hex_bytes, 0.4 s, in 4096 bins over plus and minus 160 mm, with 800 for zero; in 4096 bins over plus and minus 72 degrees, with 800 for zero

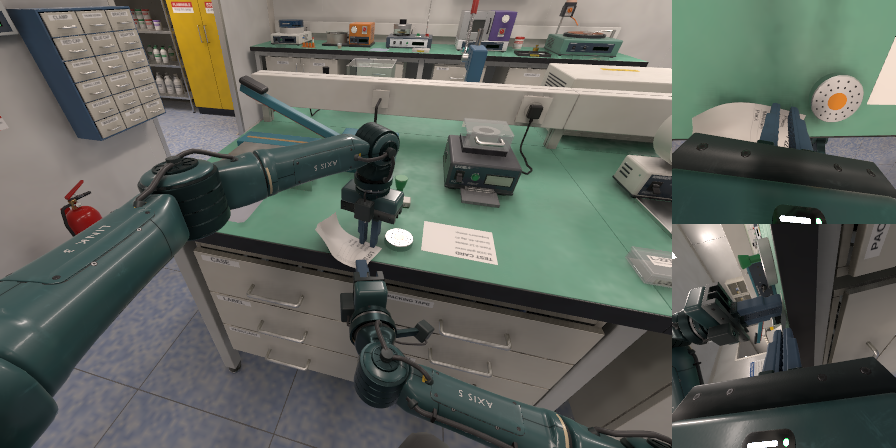R 48 406 385, -4 11 99, 1 99 -11, 2. L 69 405 468, 1 100 -1, 88 -1 -48, 13. Head 15 38. Camera 1268, 0 61 79, 100 0 0

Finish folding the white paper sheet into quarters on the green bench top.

8278097B680279F7FAFFF800800800800800800E06800800
